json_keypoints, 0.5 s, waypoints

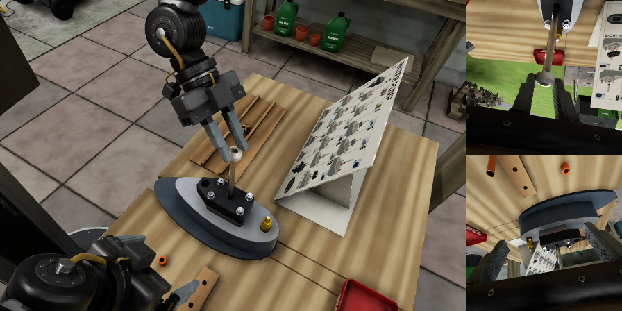R 466 -7 992, 17 56 -81, -96 29 0, 110. L 511 187 1084, 60 -30 -74, 46 89 0, 26. Base. Camera 602 -128 1468, -18 61 -77, 94 34 5
{"right": {"points": [445.0, -74.9, 1088.7, 527.8, -26.3, 991.9, 403.8, 11.7, 991.7]}, "left": {"points": [439.5, 223.5, 1173.3, 521.5, 207.5, 1084.1, 500.4, 166.3, 1084.1]}, "base": [0.0, 0.0, 0.000]}

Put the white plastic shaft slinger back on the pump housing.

{"right": {"points": [445.0, -74.6, 1088.8, 527.8, -26.1, 991.9, 403.9, 11.9, 991.7]}, "left": {"points": [439.2, 223.0, 1165.6, 515.3, 195.3, 1076.4, 506.2, 177.5, 1076.4]}}
